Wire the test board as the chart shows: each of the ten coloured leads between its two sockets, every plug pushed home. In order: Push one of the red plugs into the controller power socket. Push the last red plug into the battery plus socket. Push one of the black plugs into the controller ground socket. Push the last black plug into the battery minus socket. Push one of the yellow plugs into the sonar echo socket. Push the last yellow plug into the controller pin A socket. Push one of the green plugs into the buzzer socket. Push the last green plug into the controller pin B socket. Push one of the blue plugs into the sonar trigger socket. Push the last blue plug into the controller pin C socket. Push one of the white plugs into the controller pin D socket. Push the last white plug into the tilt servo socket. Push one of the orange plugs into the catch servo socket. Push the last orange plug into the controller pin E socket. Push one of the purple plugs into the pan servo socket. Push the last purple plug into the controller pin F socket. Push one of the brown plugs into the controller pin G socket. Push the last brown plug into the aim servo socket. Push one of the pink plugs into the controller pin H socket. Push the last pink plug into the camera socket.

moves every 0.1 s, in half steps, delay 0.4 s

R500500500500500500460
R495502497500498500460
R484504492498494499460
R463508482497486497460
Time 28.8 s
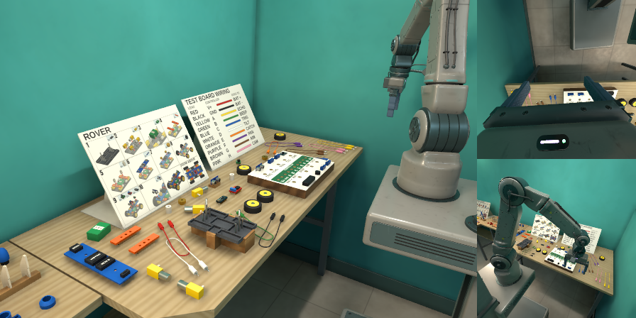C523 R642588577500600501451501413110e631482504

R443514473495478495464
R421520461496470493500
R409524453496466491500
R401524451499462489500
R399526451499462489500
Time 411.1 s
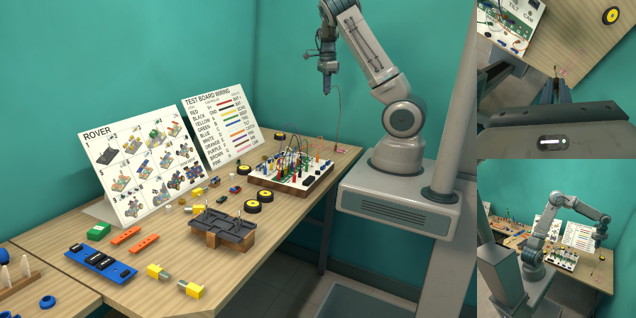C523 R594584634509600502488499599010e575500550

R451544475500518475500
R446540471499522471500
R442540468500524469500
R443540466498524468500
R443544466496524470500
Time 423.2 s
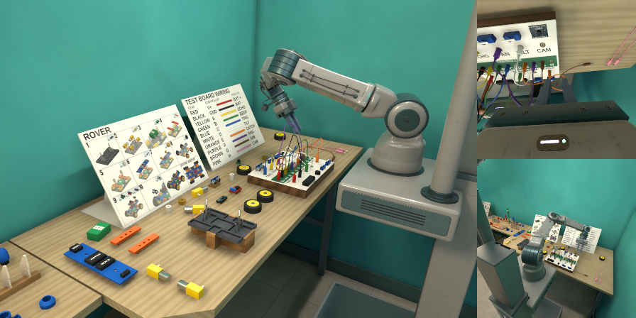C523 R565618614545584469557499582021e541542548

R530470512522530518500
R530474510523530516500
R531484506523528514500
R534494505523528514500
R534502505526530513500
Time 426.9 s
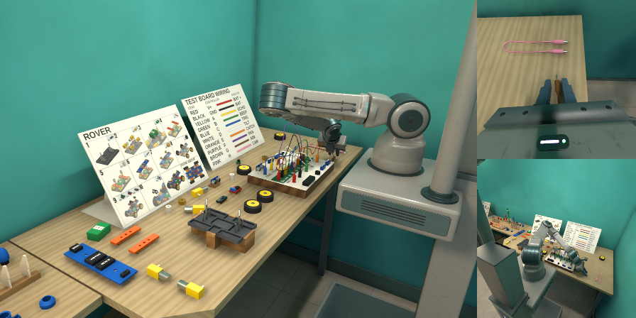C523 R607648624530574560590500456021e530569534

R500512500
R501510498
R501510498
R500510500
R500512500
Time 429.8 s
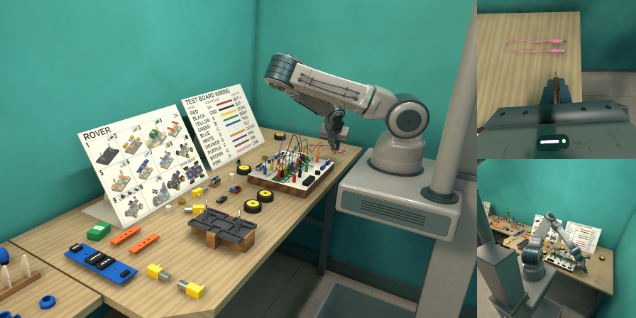C523 R607640621524584549589500455010e537545542

R501458471464504517500
R499460467464504519500
R498460462464506519500
R496462460464506519500
R492464459463506521500
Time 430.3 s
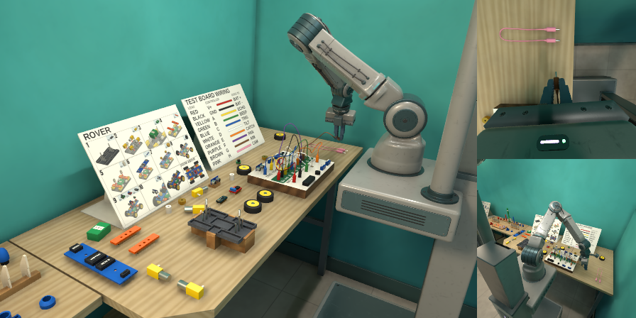C523 R608627617510597521588501453010e554520551

R490466460463506521500
R490466458465508522500
R485472457465508522500e524496525
R476478457467508522500e522502526
R468488456467510522500
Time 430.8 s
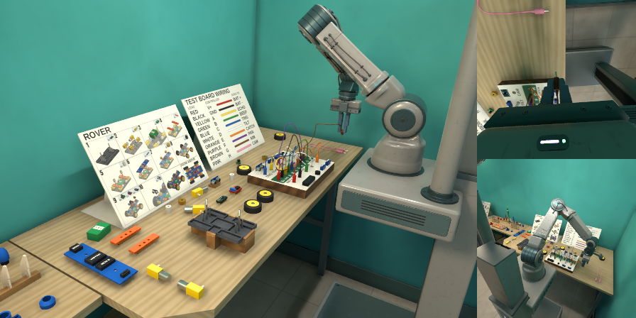C523 R607616607491599487586500449010e564513557

R462494457469510523500
R458500456469510523500
R453506459471512523500
R450520464474512520500
R446538469479510515500
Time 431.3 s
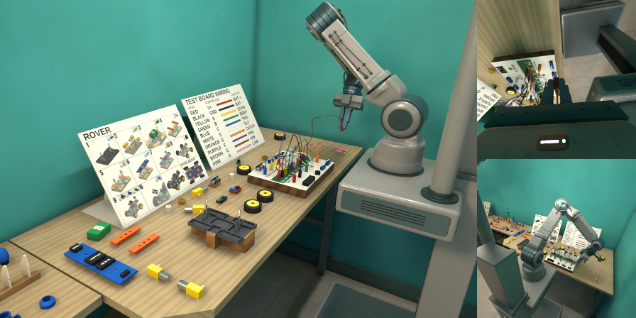C523 R603611597474589463582500443010e569513562

R438560477487506511500e474546522
R436572483492506508500e466554518
R440578486e465554514
R448574486499504502500e471548509
R460558485499502502500
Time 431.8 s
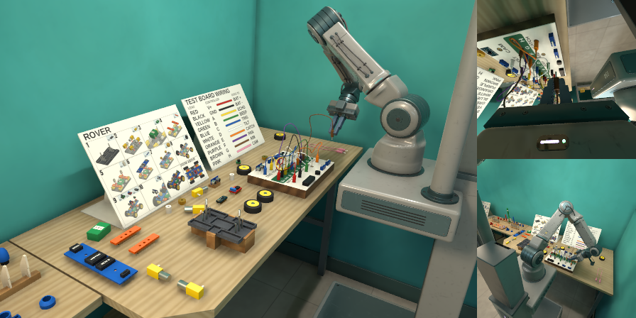C523 R591614587455572447577500436010e570517568

R473542487
R486524492
R495514497
hold
hold
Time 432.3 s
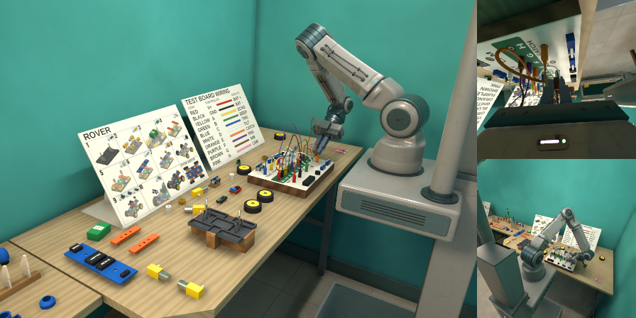C523 R577632583451567445574500433010e563530572

hold
hold
R500504500
R499508502
R499512502
R499512502
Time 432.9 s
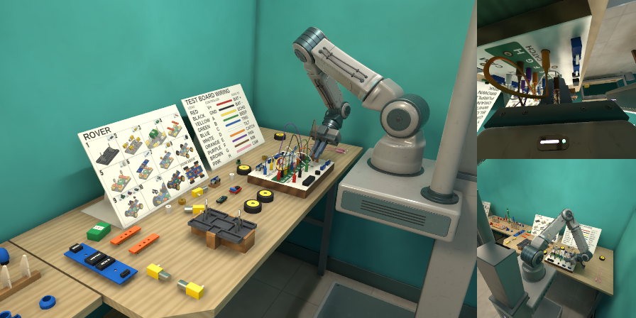C523 R575636582450567445574500433010e562532572

R500512500
R500512500
R500510500
R502512501
R502510501
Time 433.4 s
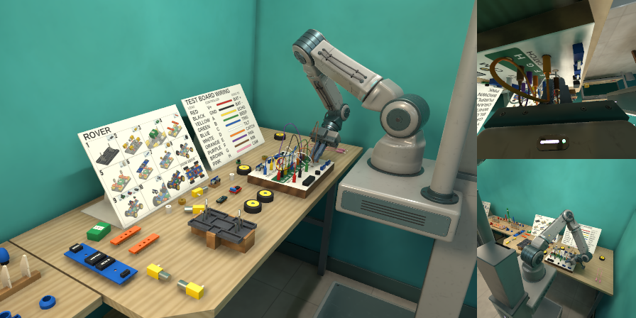C523 R575638582451567445574500433010e561533573

hold
R502504501
hold
hold
hold
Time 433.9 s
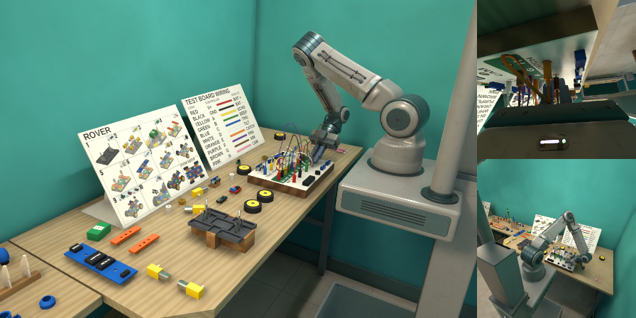C523 R574640582450567445574500433010e561535574

R502508501
R502512501
R502514501
R502516501
R502518501
R502516501
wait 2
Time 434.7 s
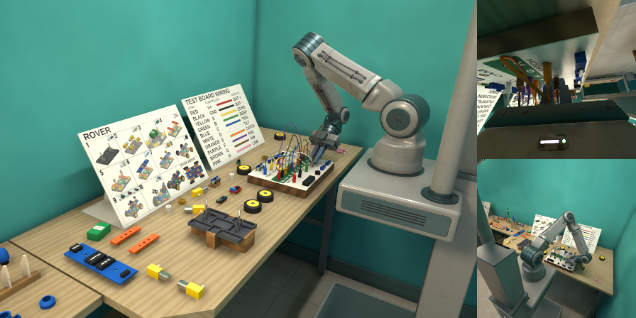C523 R575641582450566445574501433010e562536575

R500510500
R500508500
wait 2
R502506501503500497510
R502504501501500496508
R503496505501500498500
